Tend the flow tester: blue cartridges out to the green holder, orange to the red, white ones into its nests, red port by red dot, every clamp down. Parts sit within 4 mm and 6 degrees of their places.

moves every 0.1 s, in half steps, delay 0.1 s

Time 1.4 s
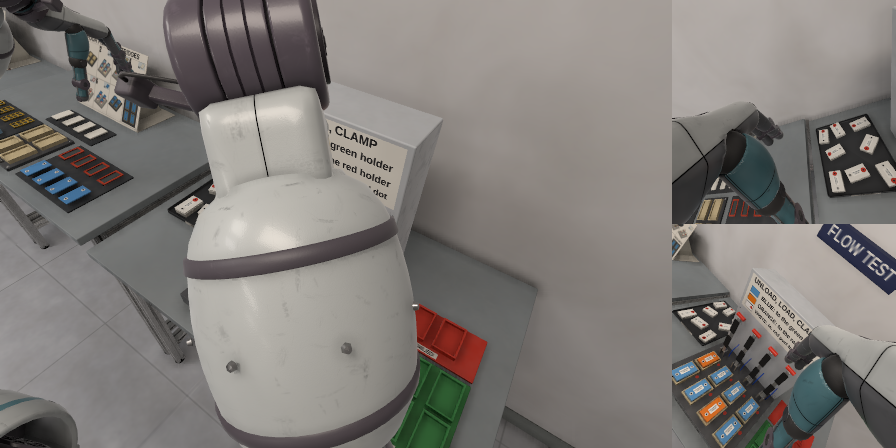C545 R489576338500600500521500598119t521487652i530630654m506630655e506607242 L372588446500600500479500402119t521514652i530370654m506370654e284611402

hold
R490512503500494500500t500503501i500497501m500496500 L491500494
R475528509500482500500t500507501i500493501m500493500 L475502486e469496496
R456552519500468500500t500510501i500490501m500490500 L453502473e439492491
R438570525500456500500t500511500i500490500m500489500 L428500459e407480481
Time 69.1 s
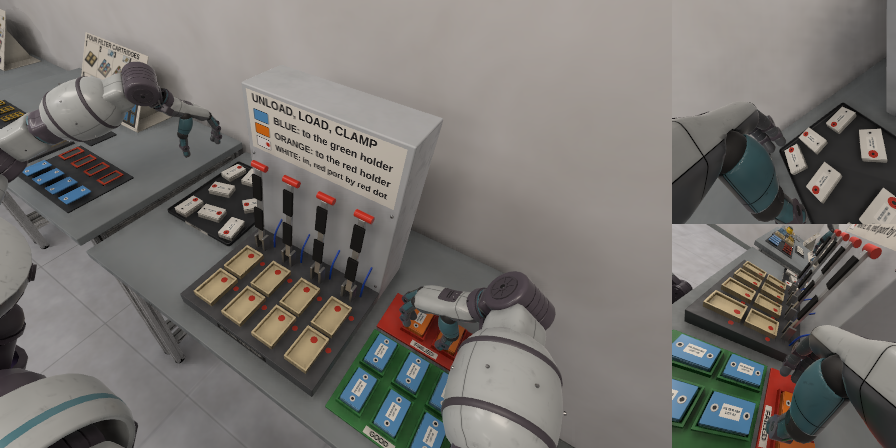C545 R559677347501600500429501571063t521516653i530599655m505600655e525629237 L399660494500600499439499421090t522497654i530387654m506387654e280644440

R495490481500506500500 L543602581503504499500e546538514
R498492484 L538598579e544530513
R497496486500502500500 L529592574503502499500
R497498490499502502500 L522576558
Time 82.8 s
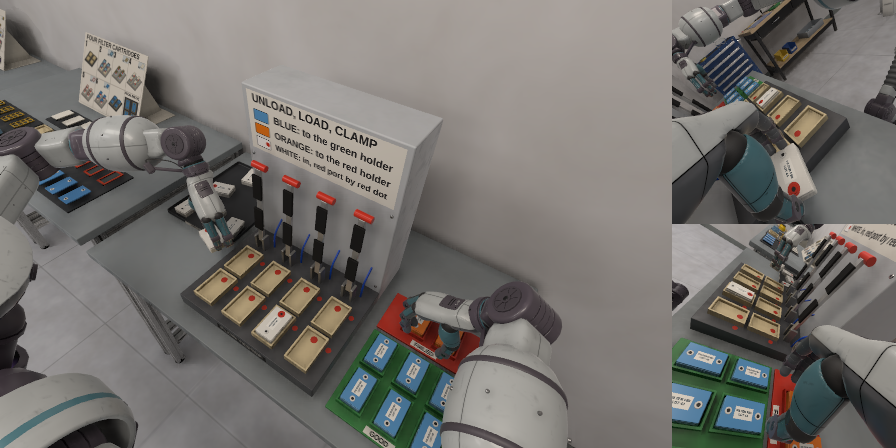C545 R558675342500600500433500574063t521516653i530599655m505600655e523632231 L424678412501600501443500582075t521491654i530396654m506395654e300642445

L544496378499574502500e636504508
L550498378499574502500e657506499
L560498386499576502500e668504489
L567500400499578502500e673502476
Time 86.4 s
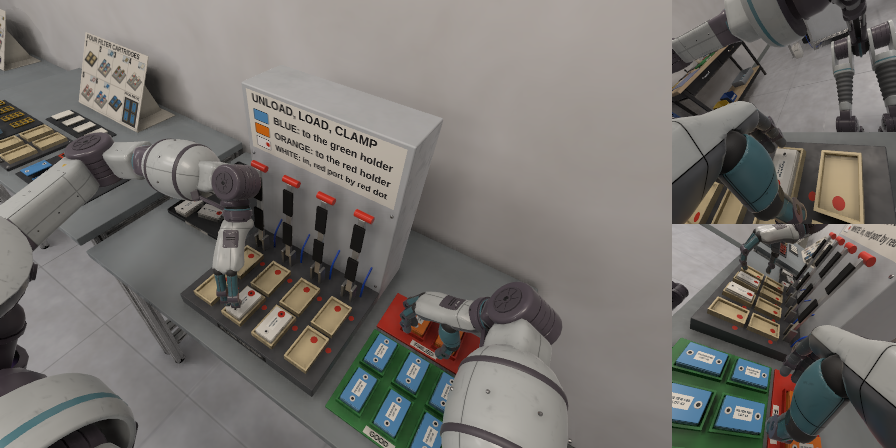C545 R558675342500600500433500574063t521516653i530599655m505600655e523632231 L444681379499600501486499599087t522496654i530389655m506388654e347643444

L442504619i500498500e382510511
L444508626498498499500t500502500m500499500e414516505
L453512630500520500500e450516502
L460520635500536500500e485518500
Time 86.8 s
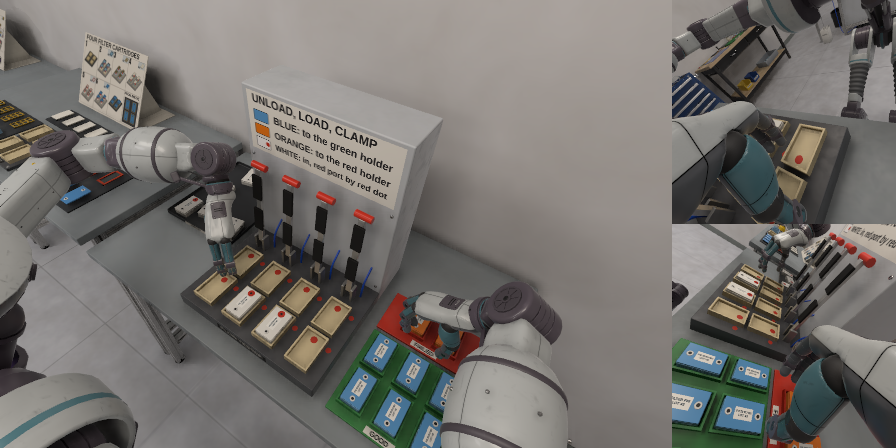C545 R557674342500600500433500574063t521516653i530599655m505600655e523632231 L433682403500600500471501596090t522497653i530387655m506387654e323644447

L471520635502548501500e517514500
L477520635501556503500e537508499
L485522625503560503500e556504499
L494530609503560503500e562486496
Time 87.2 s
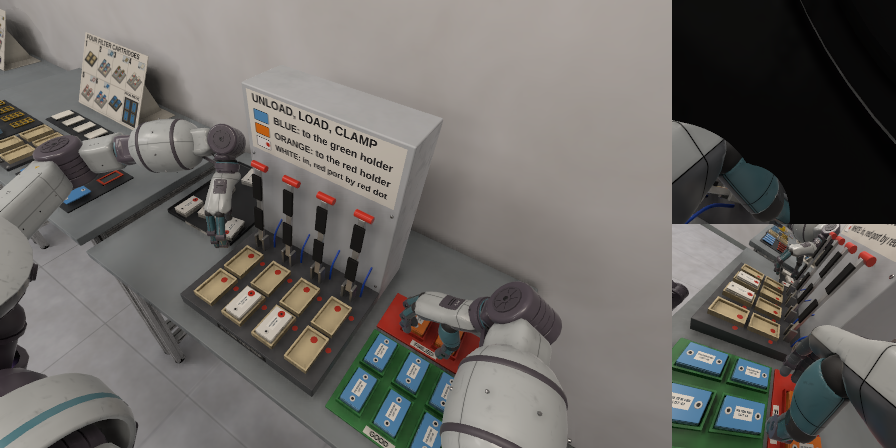C545 R558674342500600500433500574063t521516653i530599655m505600655e523632231 L426686430501600498504502600089t522497653i530387655m506387654e323648447

L498534583504550501500e551466496
L498530553504534501500e536458497
L500520528506518502500e520468497
L500510511e513482499
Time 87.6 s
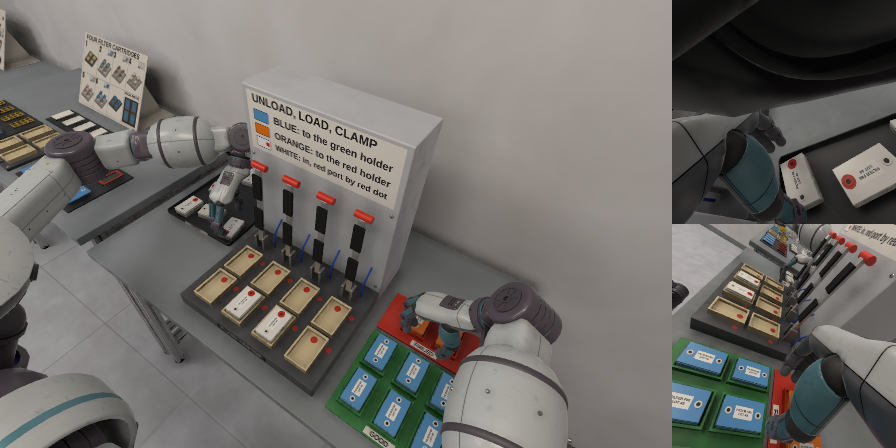C545 R558675342500600500433500574063t521516653i530599655m505600655e523632231 L425692445501600498533501594089t522497653i530387655m506387654e332644447

Le504492500
L501500498502502501500
hold
L500502500
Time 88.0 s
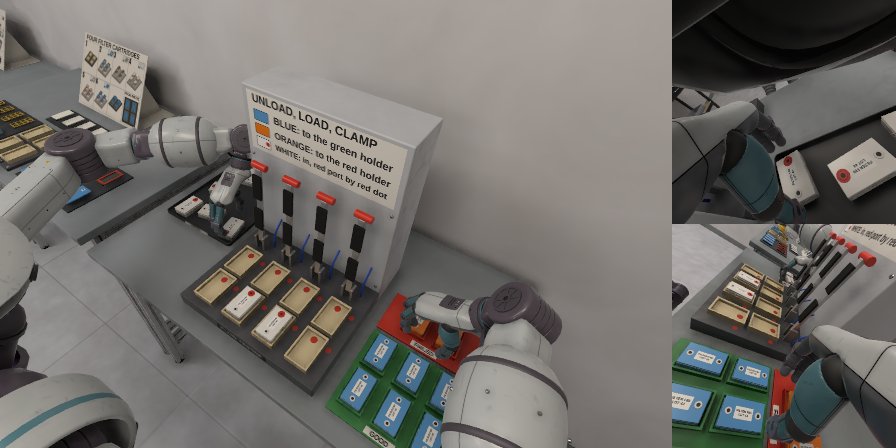C545 R558675342500600500433500574063t521516653i530599655m505600655e523632231 L425693446500600500536500593089t522497653i530387655m506387654e333642447

L503518499
L503534497
L501536496
L501526498
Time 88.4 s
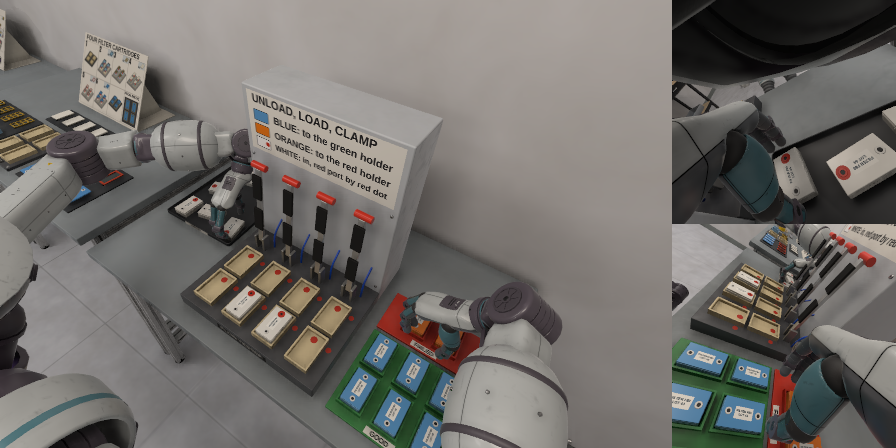C545 R558675342500600500433500574063t521516653i530599655m505600655e523632231 L426697446500600500536500593089t522497653i530387655m506387654e333643447

L502512505
L504504512t500499500i500501500m500502500e509496499
L505504510t500495500i500505500m500505500
L504508506t500492500i500508500m500509500
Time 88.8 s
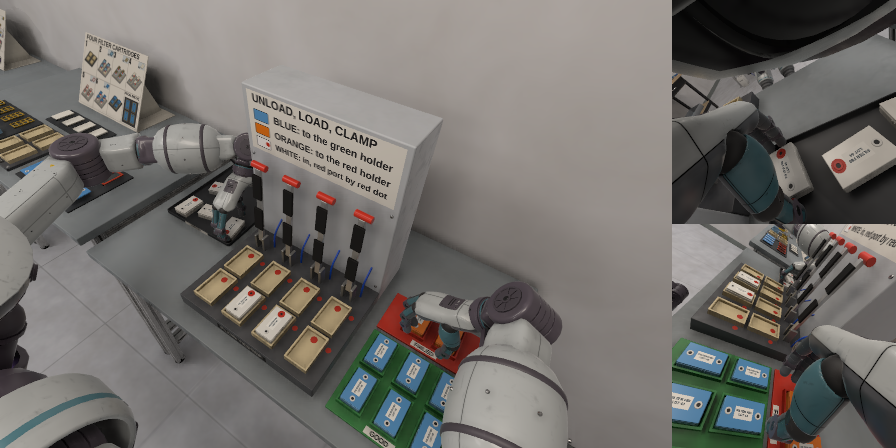C545 R558674342500600500433500574063t521516653i530599655m505600655e523632231 L426699447500600500536500593088t522496653i530388655m506388654e334645447

Lt500490500i500510500m500510500
Lt500496500i500505500m500505500
Li500501500m501500500
L500498500t500490500i500504500m500501500
L500486500t500482499i500509499m500504499
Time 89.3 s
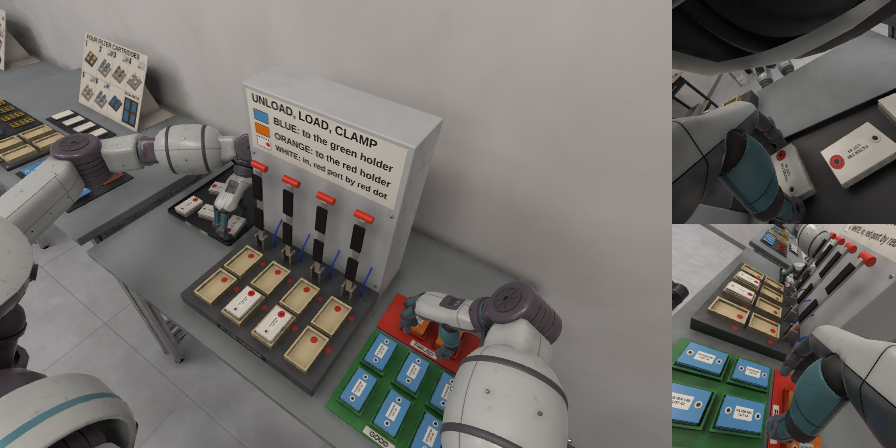C545 R558675342500600500433500574063t521516653i530599655m505600655e523632231 L427700448500600500536500593077t522492653i530394655m506395655e334645447

L497470501t501482499i500510500m500506499
L498454499t501481499i500513500m500508499e498474499
L498450499e501460498
L501466498e499468497
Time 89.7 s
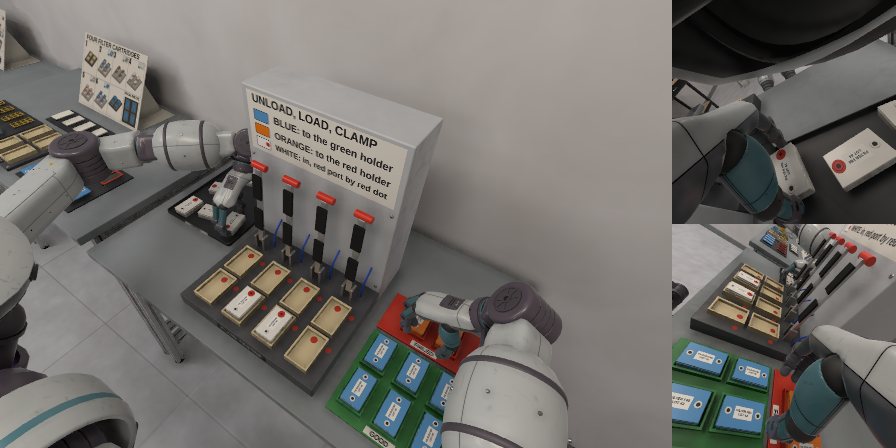C545 R558675342500600500433500574063t521516653i530599655m505600655e523632231 L426695448500600500536500593075t521490653i530394655m506394654e334643446

L500486500e503484499
hold
L499500502
hold
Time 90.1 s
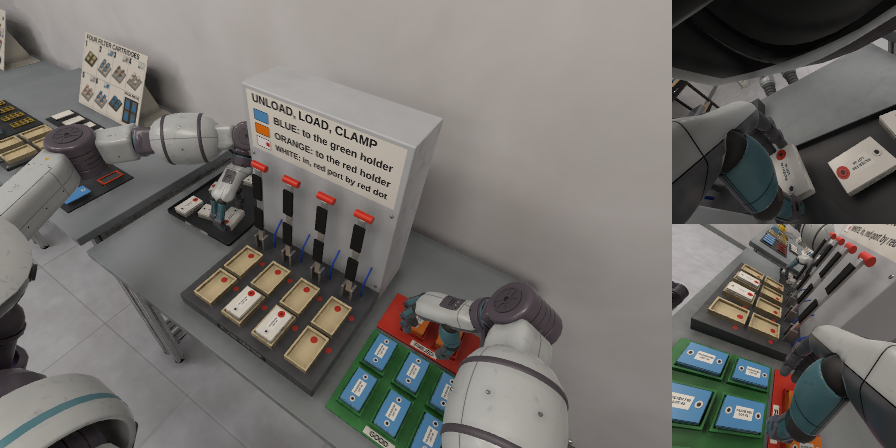C545 R558674342500600500433500574063t521516653i530599655m505600655e523632231 L426691448500600500536500593075t521490653i530395655m506395654e334638446

L502492490500492500500
L507480477500480500500
L514472454498462499500
L521470429498444499500e456486502
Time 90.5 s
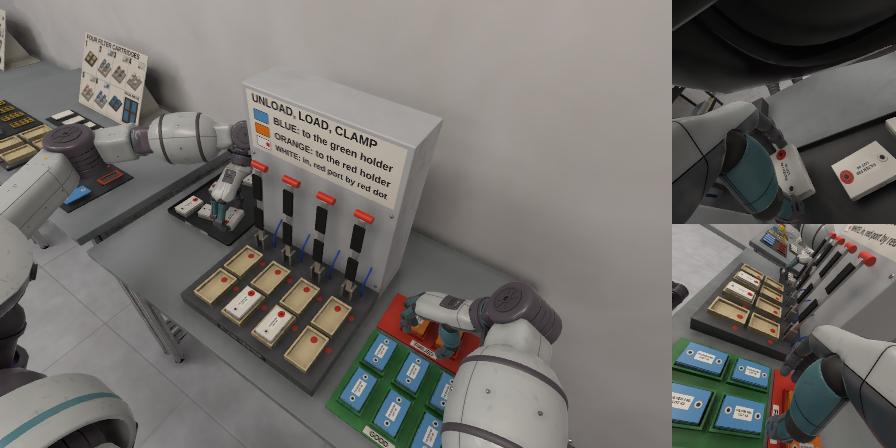C545 R558675342500600500433500574063t521516653i530599655m505600655e523632231 L427689446500600500530500595075t521490653i530395655m506395654e333638446

L529470410500428500500e450480502
L538470403500422500500e444478500
L544474399499420497500e447478498
L548480399498418495500e454474497
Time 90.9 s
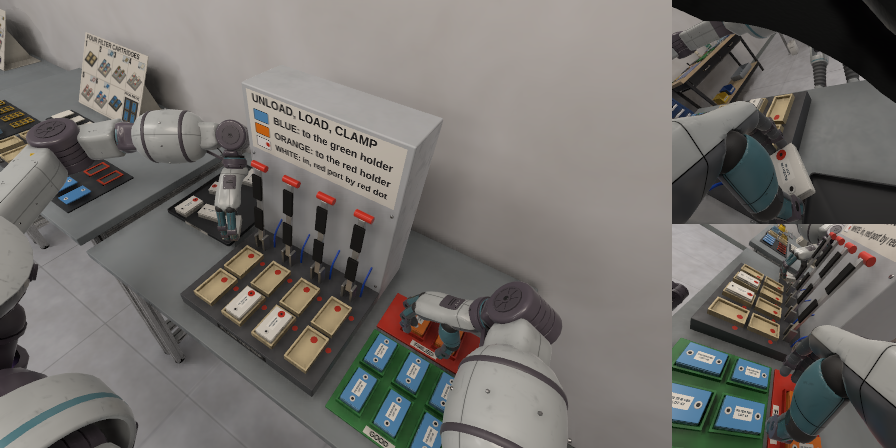C545 R558674342500600500433500574063t521516653i530599655m505600655e523632231 L433683429498600501485498599075t521490653i530395655m506395654e325634446

L552486400498418495500e464462494
L555486399498420495500e480448490
L553488403498424495500e492432486
L550490410498430495500e510418480
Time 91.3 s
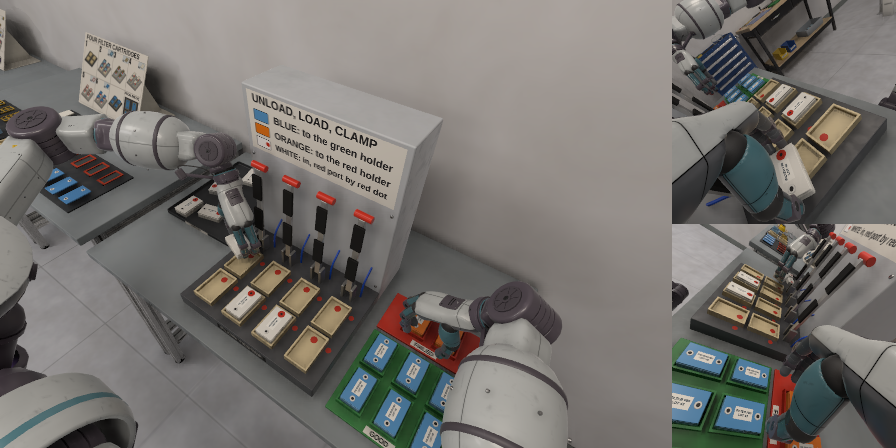C545 R558674342500600500433500574063t521516653i530599655m505600655e523632231 L443680410498600501434498575075t521490653i530395655m506395654e319625445

L549492420500436496500e523408475
L548494427500442496500e538402468
L548498433500448496500e550402461
L549498435500450496500e561400453
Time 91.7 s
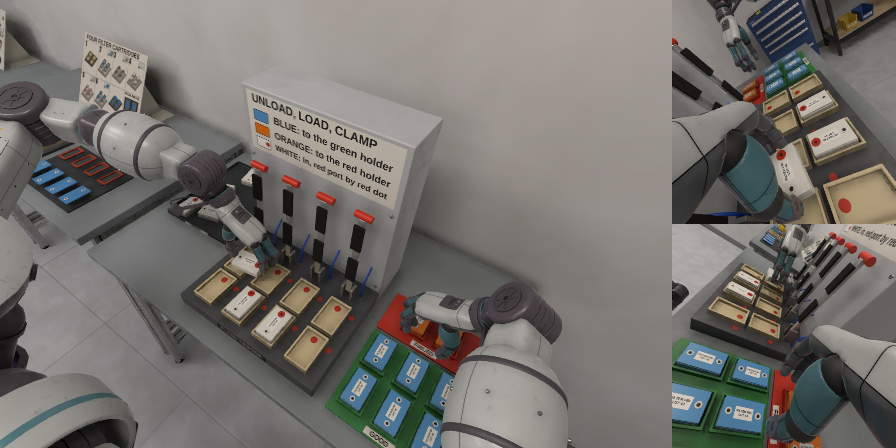C545 R558675342500600500433500574063t521516653i530599655m505600655e523632231 L453679393499600500407499538075t521490653i530395655m506395654e324607440

L549498435501450498500e572428459
L549498435501450498500e577464472
L549498435501448498500e588498483
L556498428501438498500e612520484
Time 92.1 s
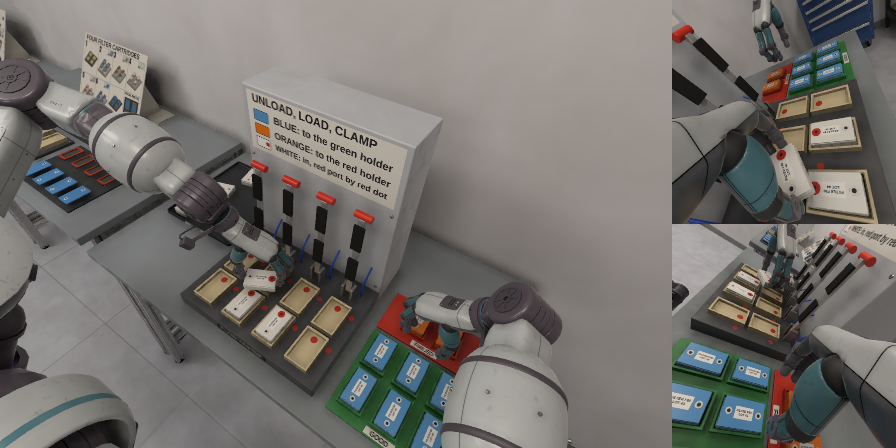C545 R558674342500600500433500574063t521516653i530599655m505600655e523632231 L463679380499600500400499504075t521490653i530395655m506395654e339593433

L565500418503430499500e642538476
L574502409503426499500e669556463
L582500406503426499500e682558442
L579504404503428499500t502481499i499512499e679542418
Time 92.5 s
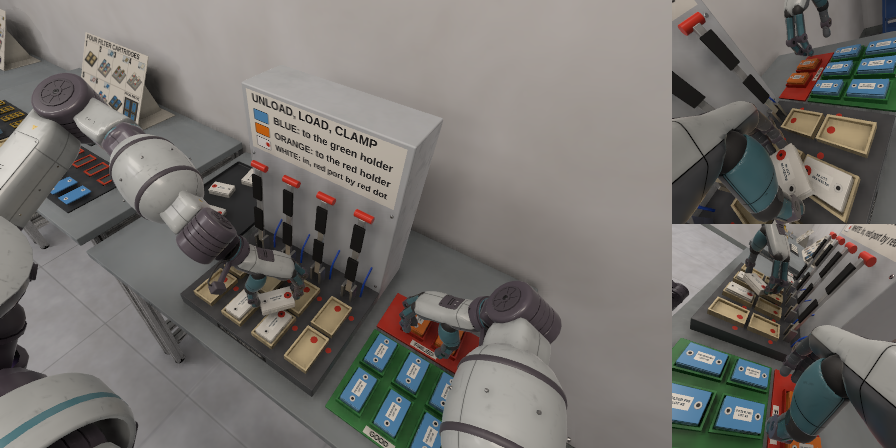C545 R558674342500600500433500574063t521516653i530599655m505600655e523632231 L475678365499600499409499458075t521490653i530395655m506395654e365600428

L572508410503432499500e662542409
L556512428504446500500e627536419
L543518450504462500500
L523524475503480499500
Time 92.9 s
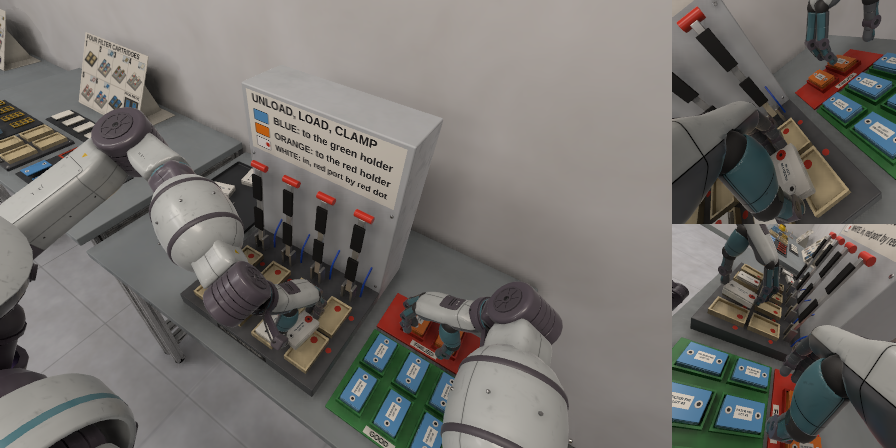C545 R558675342500600500433500574063t521516653i530599655m505600655e523632231 L490680348500600499437499422074t522490653i529395655m505395654e396609413

L508528490
hold
L500506500
hold
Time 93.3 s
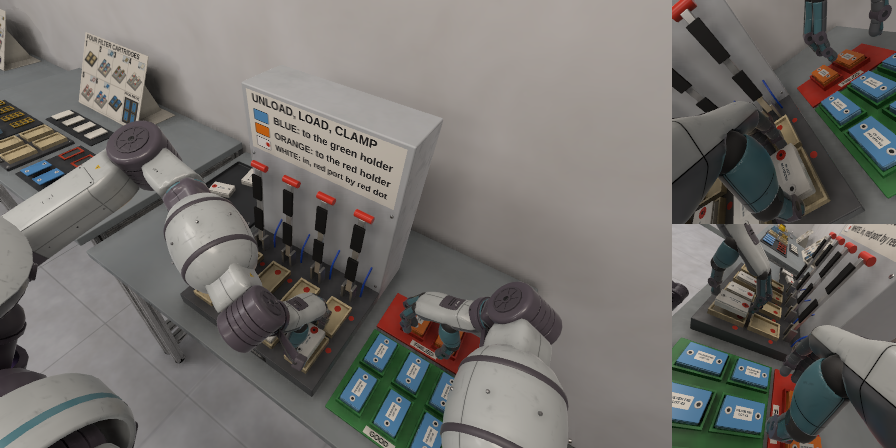C545 R558675342500600500433500574063t521516653i530599655m505600655e523632231 L493684345500600500444500417074t522490653i529395655m505395654e403612408

hold
hold
L498508499
L499518497500502500500t500486499i500509499m500505499
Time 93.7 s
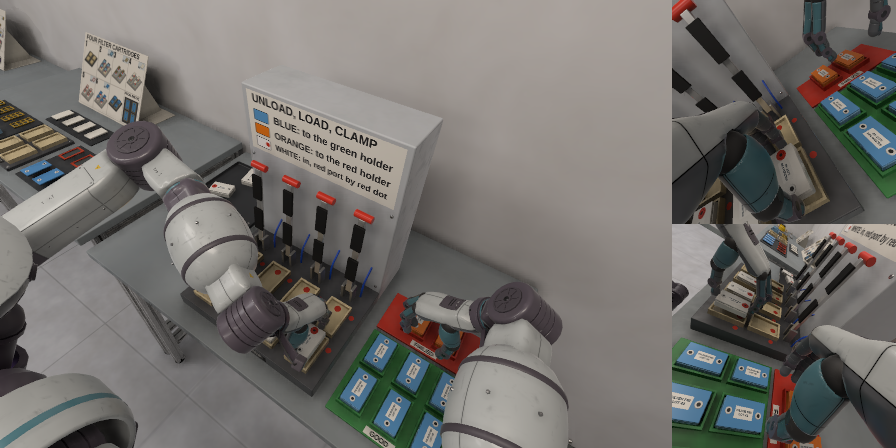C545 R558675342500600500433500574063t521516653i530599655m505600655e523632231 L493684344500600500444500417074t522490653i529395655m505395654e403612408

L500528496t500495500i500503500m500502500
L501528498t500501500i500499500m500499500e507528505
L500518500e507528503
Li500499500m500499500
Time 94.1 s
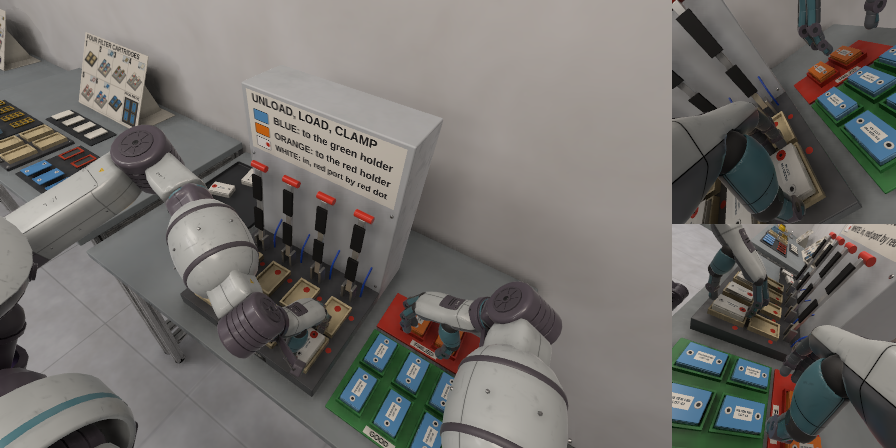C545 R558675342500600500433500574063t521516653i530599655m505600655e523632231 L493689344500600500443500418077t522491653i530394655m505394655e404615408

L500500500t500501500i500499500m500499500
Lt500503500i500497500m500497500
Lt500507500i500493500m500493500
Lm500493500
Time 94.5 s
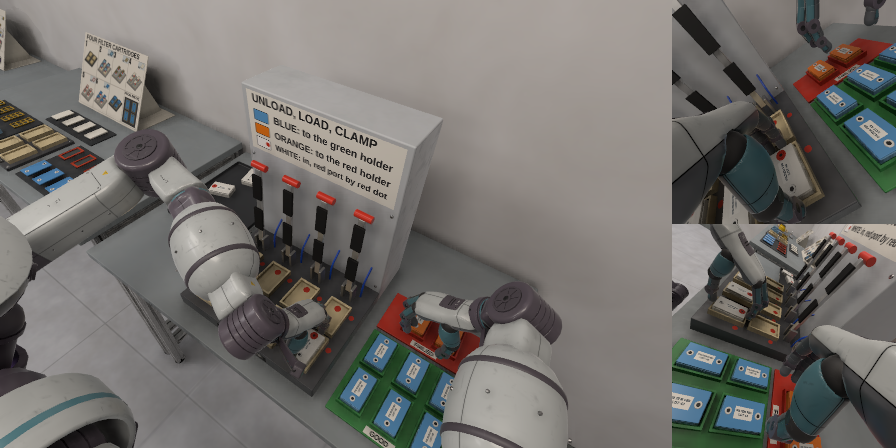C545 R558674342500600500433500574063t521516653i530599655m505600655e523632231 L493690344500600500443500418080t522493653i530392655m505393654e404617409

Lt499504500
Lt499501500i500496500
L500490500
L502474501i500495500
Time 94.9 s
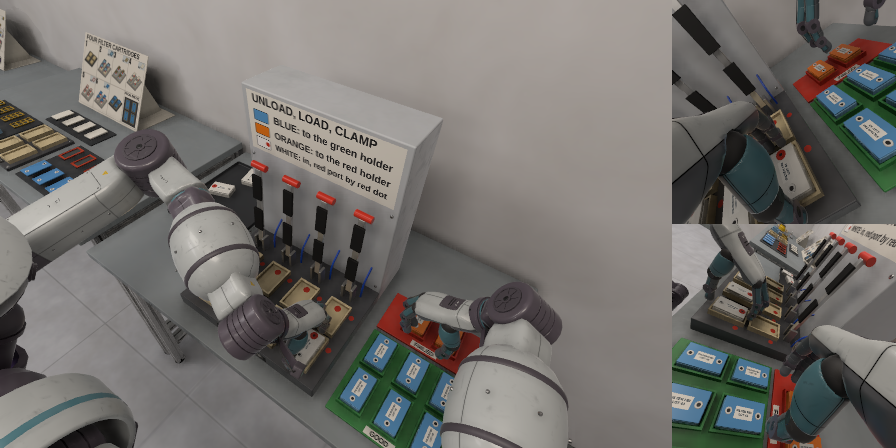C545 R558674342500600500433500574063t521516653i530599655m505600655e523632231 L493690344500600500443500418091t522499653i530388655m505386654e404617409

L492462510i500498500
L475466525500498500500
L451474547500496500500t500497500i500503500m500504500e451480537
L426482568499494502500t500493500i500506500m500507500e426482557
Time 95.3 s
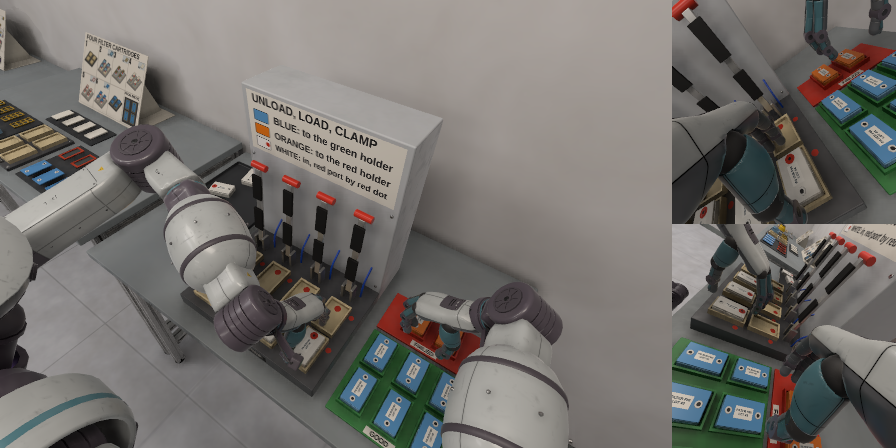C545 R558675342500600500433500574063t521516653i530599655m505600655e523632231 L491684346500600500444500417093t521499653i530384655m505386654e401615411

L410486583499494502500t500490500i500509500m500510500e406486569
L406488592500492500500t500489500i500510500m500511500e397494571
L409490595500492500500t500490500i500510500m500505500e392498567
L411490596499492502500t500497500i500504500m500504500e385498562
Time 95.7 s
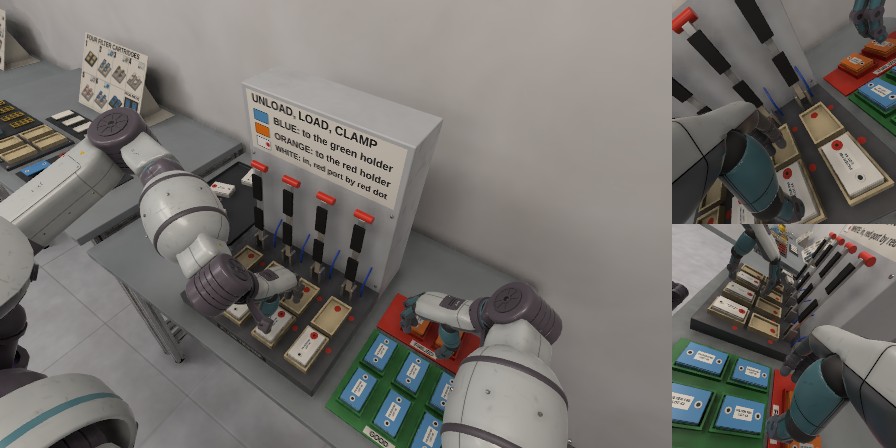C545 R558675342500600500433500574063t521516653i530599655m505600655e523632231 L474681361501600500447500415074t522489653i530394655m505396654e383612424

L413496597501492503500t500497500i500504500e382504559
L414502597501492503500t500499500i500501500e381508552
L414504599501492503500t500493499i500505499m500503499e377510546
L412504599499492502500t500499500i500501500m500501500e368512541
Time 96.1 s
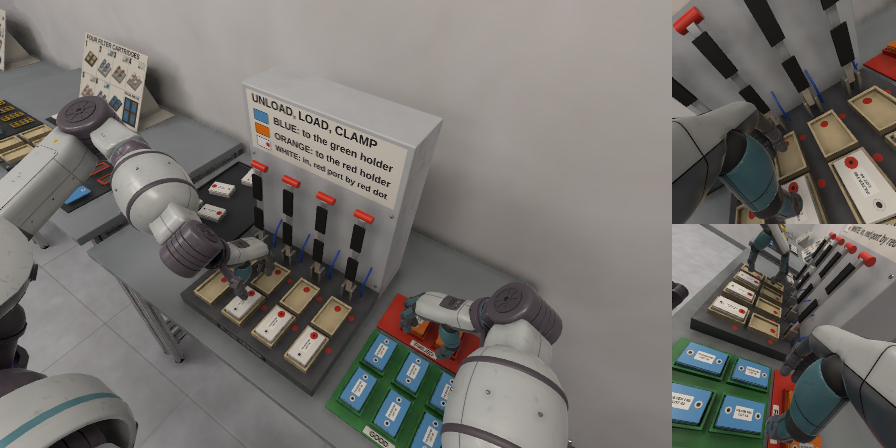C545 R558674342500600500433500574063t521516653i530599655m505600655e523632231 L457679381501600500452501412064t522484653i529400655m505400655e360613436

L414502597499492502500e369514532
L420504600499492502500e372520525
L427502603502492501500e378520516
L429502605502492501500e378522510
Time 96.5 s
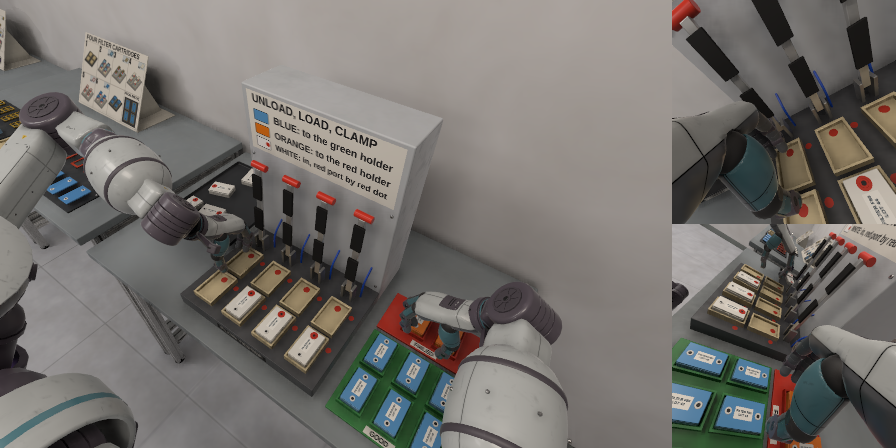C545 R558674342500600500433500574063t521516653i530599655m505600655e523632231 L439680401500600499457500410061t522483653i529401655m505401654e333616442

L430502608502492501500e376522505
L429504614500492500500e379520496
L434508618500492500500e387526492
L440508625500492500500e399526488
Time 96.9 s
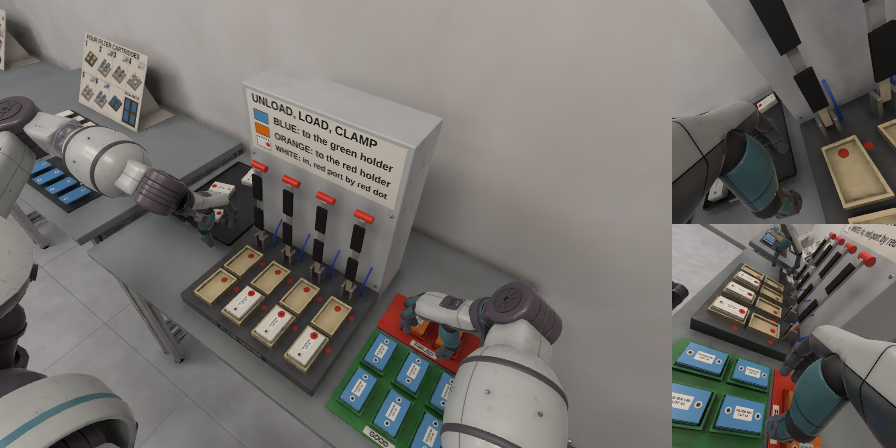C545 R558675342500600500433500574063t521516653i530599655m505600655e523632231 L425681423500600500462500408062t522483653i529401655m505401654e308621443

L452510627502492501500e420530490
L461508627502492501500e440520489
L469510623502492501500e458520492
L477506624503492499500e468516494
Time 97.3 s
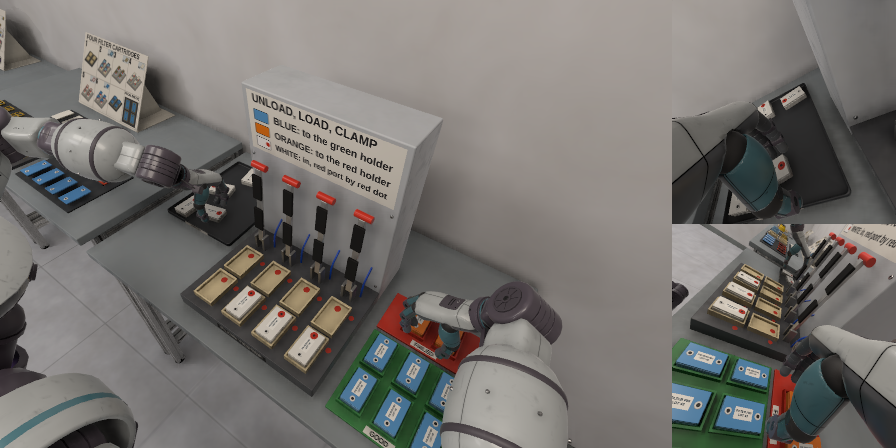C545 R558674342500600500433500574063t521516653i530599655m505600655e523632231 L414683448500600500467499406062t522483653i529401655m505401654e291626441

L480510628501492498500e482518497
L481518630501492498500e489518500
L480524623503492499500e496518500
L483528609503494499500e501518503
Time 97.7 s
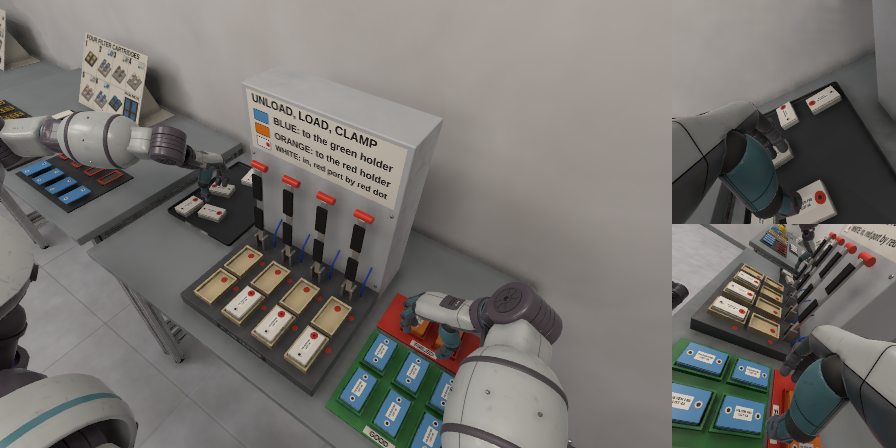C545 R558674342500600500433500574063t521516653i530599655m505600655e523632231 L409685474500600499472499404062t522483653i529401655m505401654e286629440

L489528584503496499500e501514503
L495530556503496499500e503516503
L499524530
hold
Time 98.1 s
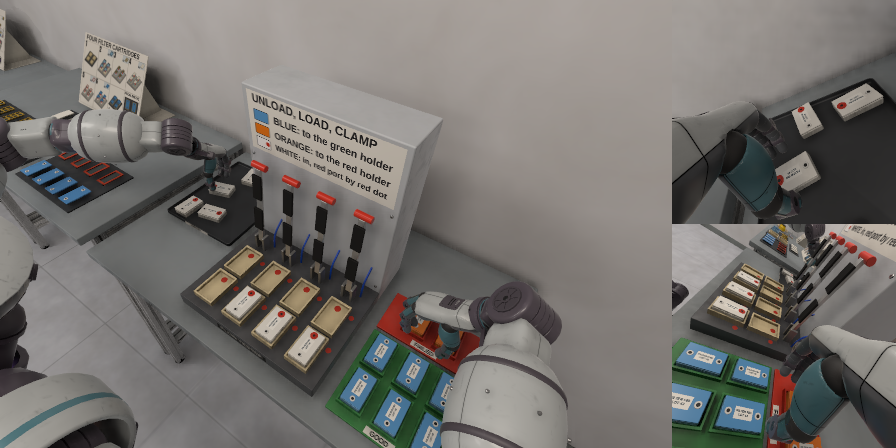C545 R558675342500600500433500574063t521516653i530599655m505600655e523632231 L406691492500600499475499403062t522483653i529401655m505401654e286633441

L502502501
hold
hold
L499522502
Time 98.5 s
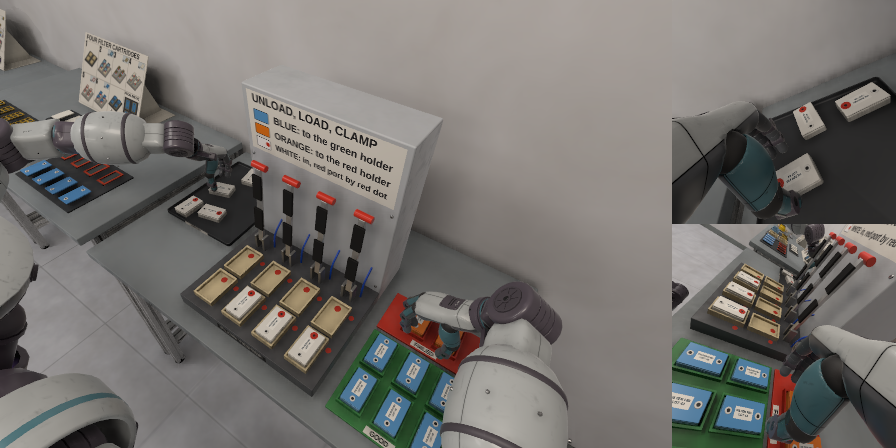C545 R558674342500600500433500574063t521516653i530599655m505600655e523632231 L406692493500600500476500403062t522483653i529401655m505401654e286634441

L497540503t500499500i500502500m500502500
L497544501t500495500i500505500m500505500
L500530500t500492500i500508500m500508500
L501516498t500489500i500510500m500510500
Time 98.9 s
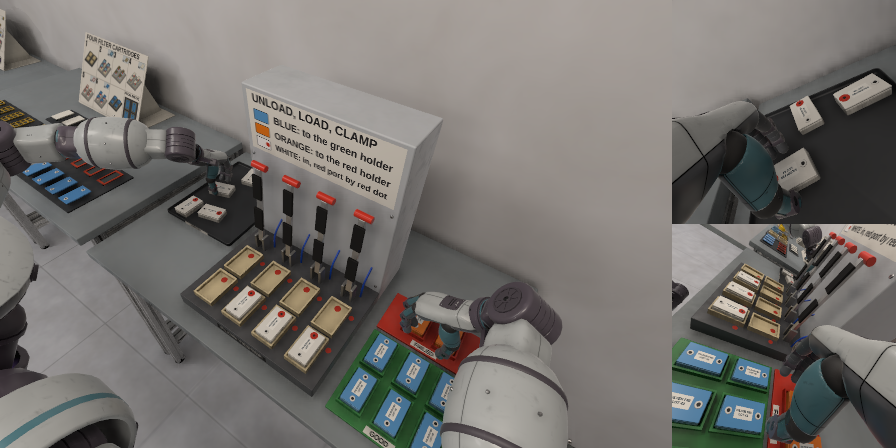C545 R558675342500600500433500574063t521516653i530599655m505600655e523632231 L406698493500600500476500403058t522482653i529403655m505403654e286636441

L500506500t500491500i500506500m500505500
Lt500501500i500501500m501500500
L500498500t500494499i500505499m500501499
L499486502t501487497i500509498m500504498e504486500
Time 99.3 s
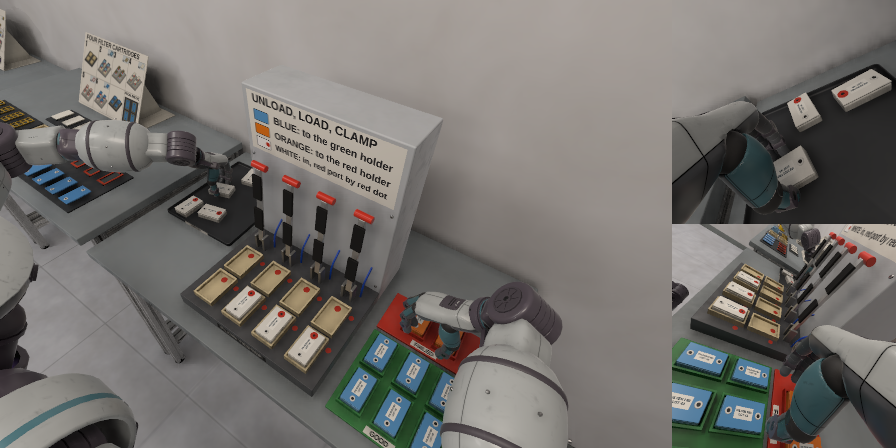C545 R558674342500600500433500574063t521516653i530599655m505600655e523632231 L406700493500600500476500403047t522476654i529409655m506409655e286637441

L499470502t501482496i500512497m500506498
L499454502
L498450499t501482497i500513498m500507499
L500464500
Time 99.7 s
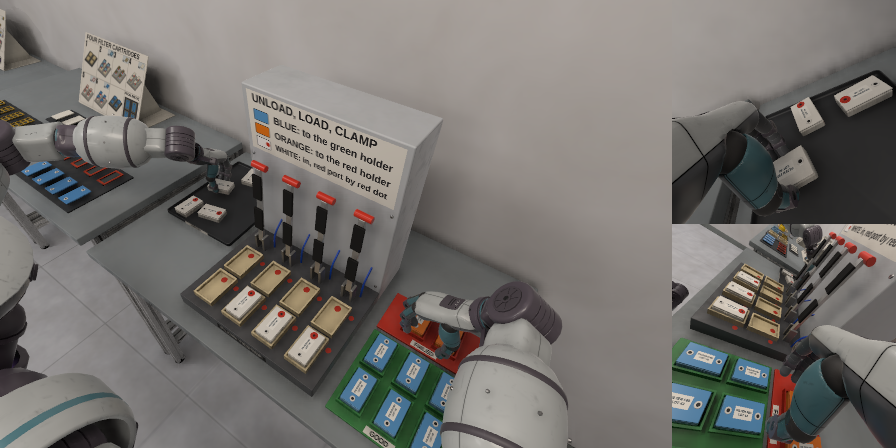C545 R558675342500600500433500574063t521516653i530599655m505600655e523632231 L406695494500600500476500403045t521475653i529410654m506409654e286635441

hold
hold
hold
hold
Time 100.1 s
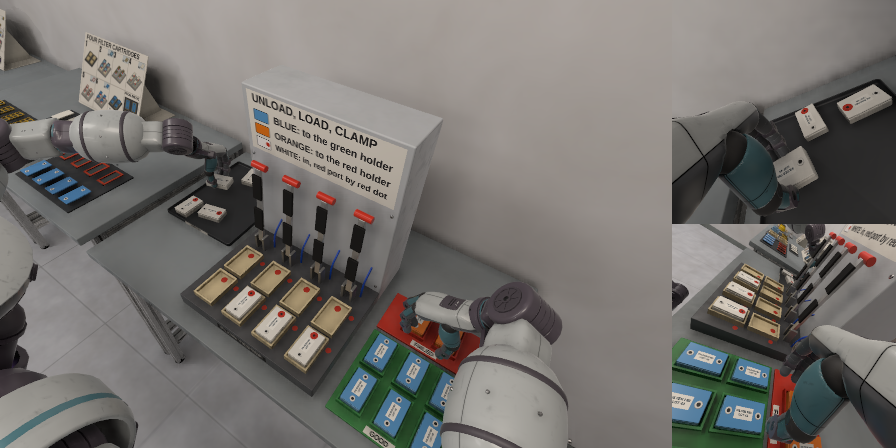C545 R558675342500600500433500574063t521516653i530599655m505600655e523632231 L406691494500600500476500403045t521476653i530411655m505410654e286633441

L504488480500506500500
L507478455500512500500
L514476420500522500500e481486493
L518480393500532500500e480486492
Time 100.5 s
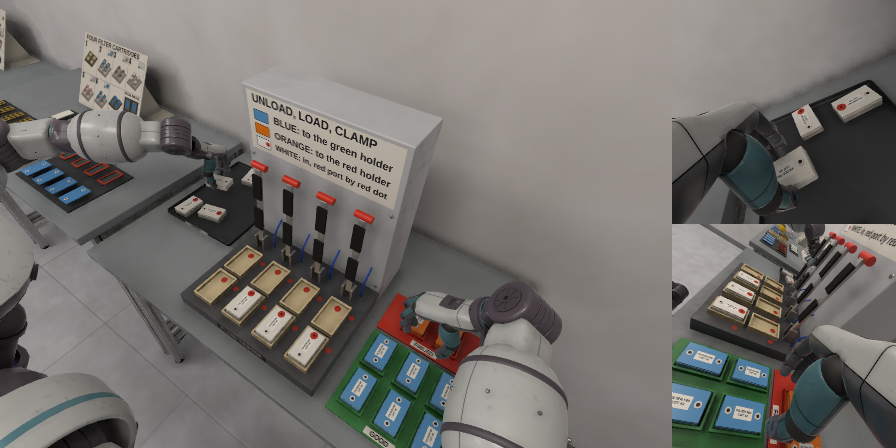C545 R558675342500600500433500574063t521516653i530599655m505600655e523632231 L407689490500600500472500404045t521476653i530411655m505410654e285633440

L522482380499538502500e480490492
L518486378497540501500e480496492
L520488379498542499500e481496493
L522490378498544499500e493494495
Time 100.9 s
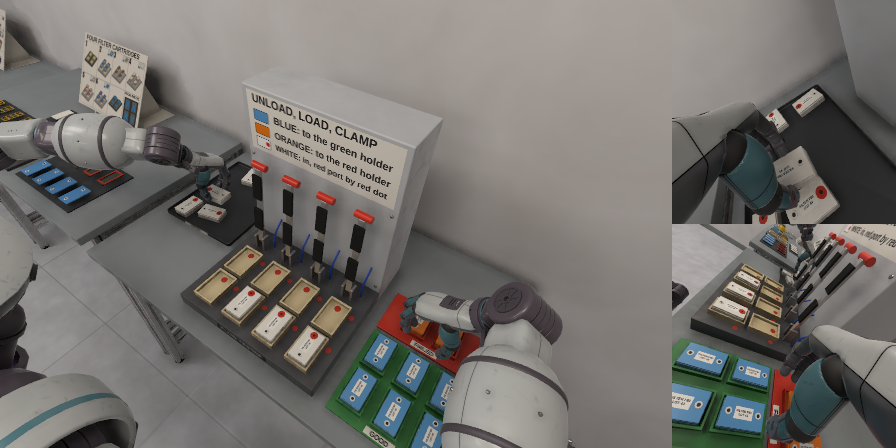C545 R558674342500600500433500574063t521516653i530599655m505600655e523632231 L410685467500600501450501414045t521476653i530411655m505410654e281631439

L526490373497544501500e500492500
L529490372497546501500e510490502
L535490372498546499500e521494506
L542492377498548499500e535490509
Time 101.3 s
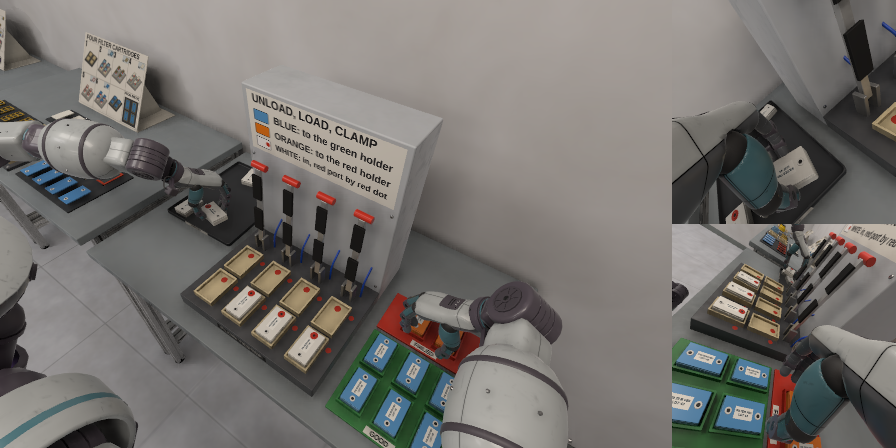C545 R558674342500600500433500574063t521516653i530599655m505600655e523632231 L415683442500600501426501433045t521476653i530411655m505410654e280629438

L551488382496548500500
L557488387496550500500
L566490393497550501500e574488518
L574488398498552499500e590486516
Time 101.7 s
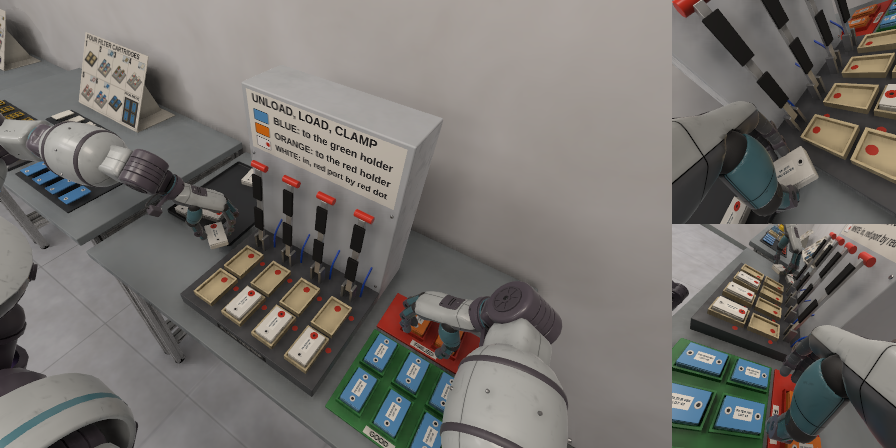C545 R558674342500600500433500574063t521516653i530599655m505600655e523632231 L425681418500600501408500461045t521476653i530411655m505410654e290627441

L589490406498552499500e603488517
L602492415496552499500e619498515
L615496427498550499500e630506513
L621498438498548499500e638512505
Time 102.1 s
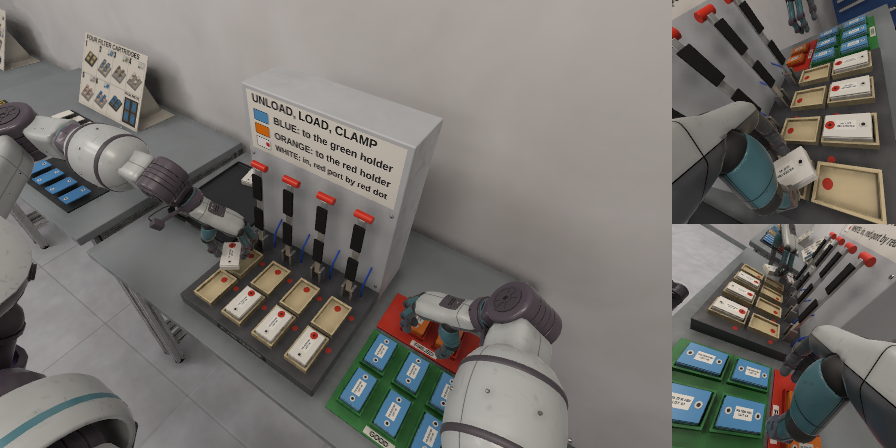C545 R558674342500600500433500574063t521516653i530599655m505600655e523632231 L442679399499600501400499496045t521476653i530411655m505410654e310624444

L623502443498548499500e638520498
L621498449498548499500e632522492
L618498452499546497500e633530484
L614498457499542497500e625532478
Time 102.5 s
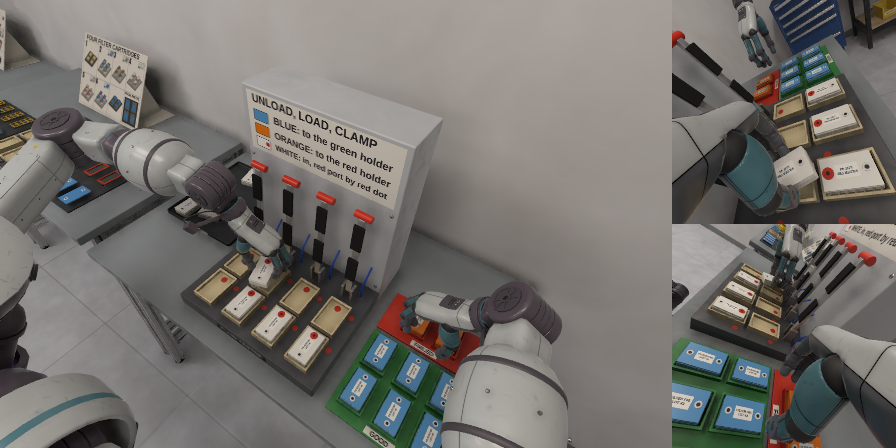C545 R558675342500600500433500574063t521516653i530599655m505600655e523632231 L465679387499600501404499530045t521476653i530411655m505410654e338627444

L591510465499534497500e601530477
L565522476499524497500t502481496
L534528485
L514528492
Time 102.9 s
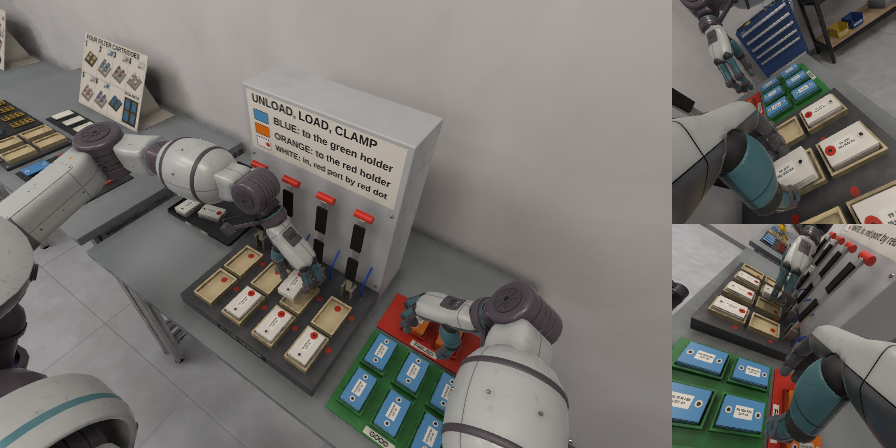C545 R558675342500600500433500574063t521516653i530599655m505600655e523632231 L485681380499600500415499552045t521476653i530411655m505410654e360633440

L503518499
L501506498500500500500
hold
hold
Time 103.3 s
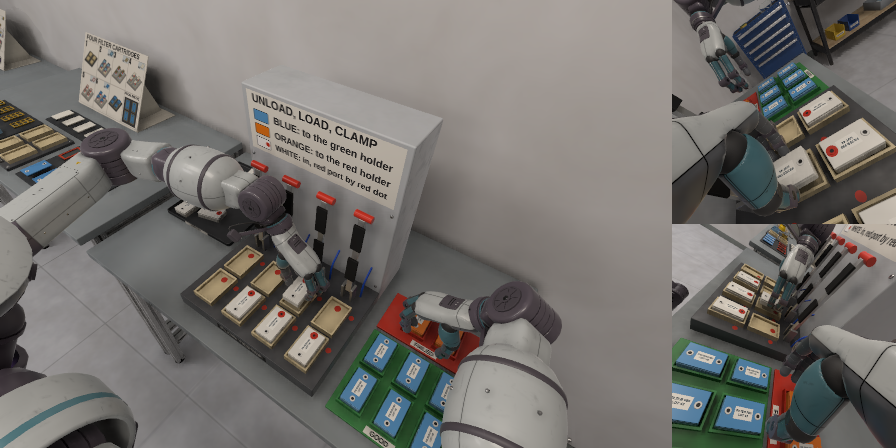C545 R558674342500600500433500574063t521516653i530599655m505600655e523632231 L486685379500600500415500553044t522475653i530411655m505410655e362636440

L499500502
hold
hold
L499500502
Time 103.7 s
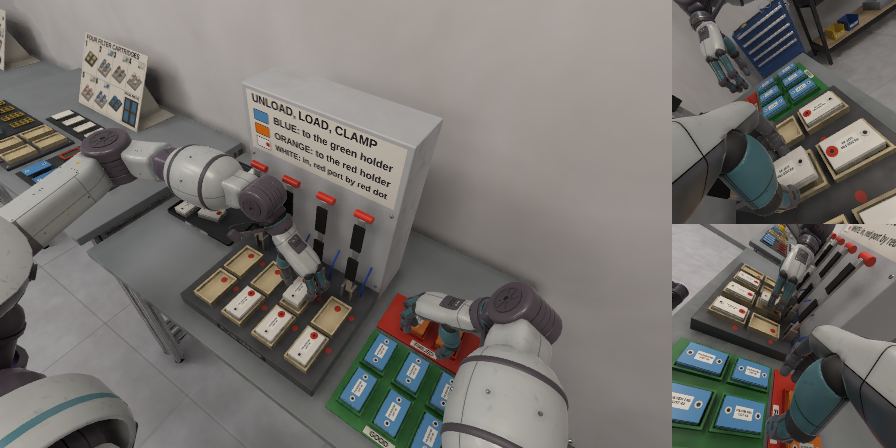C545 R558675342500600500433500574063t521516653i530599655m505600655e523632231 L486685379500600500415500553044t522475653i530411655m505410655e362636440

hold
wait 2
L500510500
L502518501500502500500t502486498i500509498m500505499
L502526501t501495500i500503500m500502500
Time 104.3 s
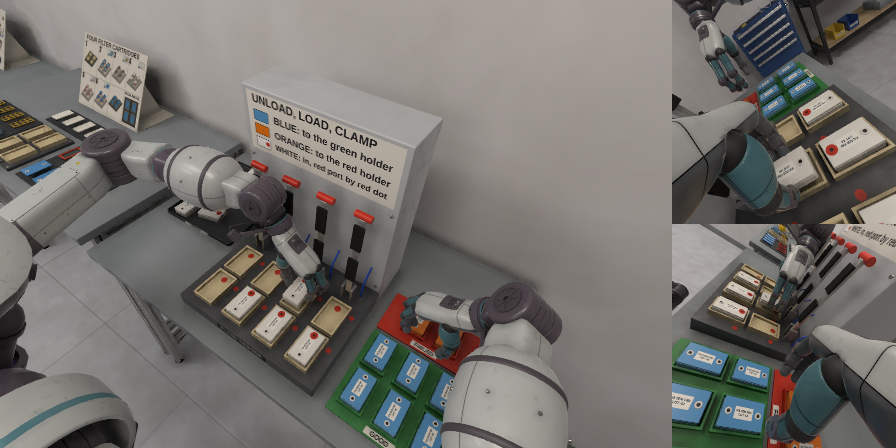C545 R558674342500600500433500574063t521516653i530599655m505600655e523632231 L486686379500600500415500553045t522475653i530411655m505410655e362636440

L502524501t500501500i500499500m500499500e502508501
L500516500
L498506499i500499500m500499500
Lt500500499i500499500m500498500
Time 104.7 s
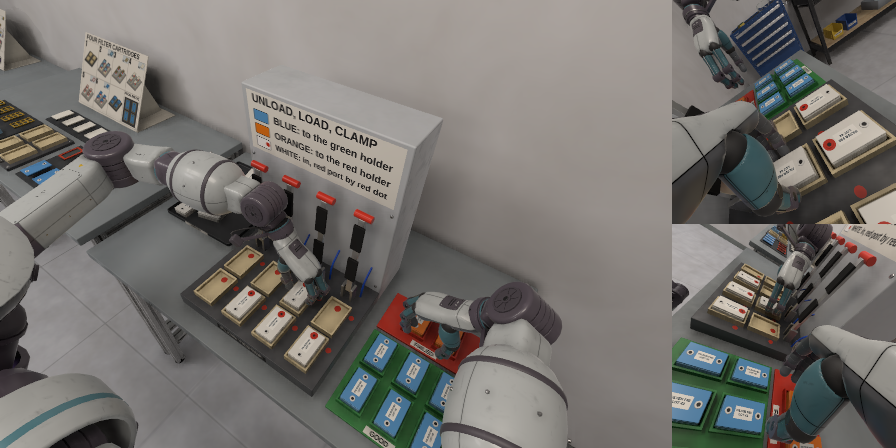C545 R558675342500600500433500574063t521516653i530599655m505600655e523632231 L486689379500600500416500554048t522478653i530409655m505409654e362638440

Lt500502500i500497500m500496500
Lt500506500i500492500m500492500
Lt500507500m500489500
Lt500504500
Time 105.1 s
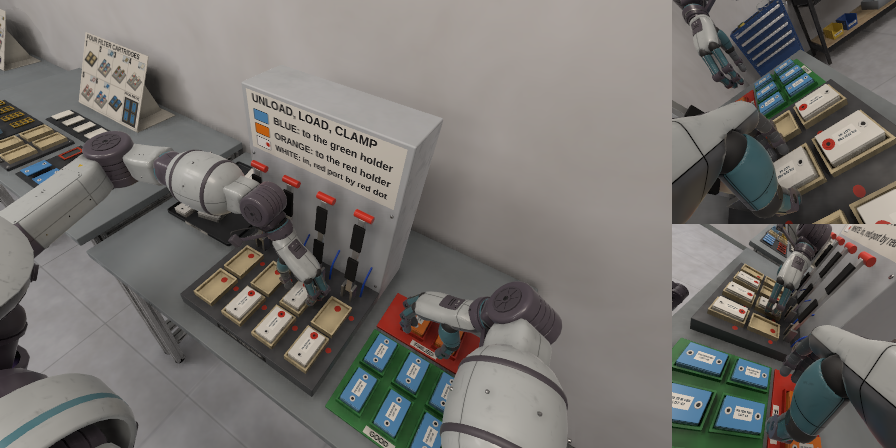C545 R558674342500600500433500574063t521516653i530599655m505600655e523632231 L486690379500600500416500554057t522481653i530403655m505404654e362638440

Lm501498500
L502490501m501502500
L503474499
L491462505
